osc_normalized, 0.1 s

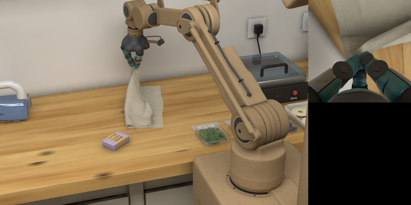R 216 -728 142, 2 -11 -99, 78 62 -5, 0, tips 0 -4 116, 9 5 120, -12 7 121. Camera 590 1119 885, -21 -87 -44, -97 25 -4

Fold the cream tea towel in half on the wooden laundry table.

[0.049, -0.027, 0.040, -0.027, -0.016, -0.037, 0.86, 0.000, 0.000, 0.000, 0.000, 0.000, 0.000, 0.000, 0.000, 0.000]
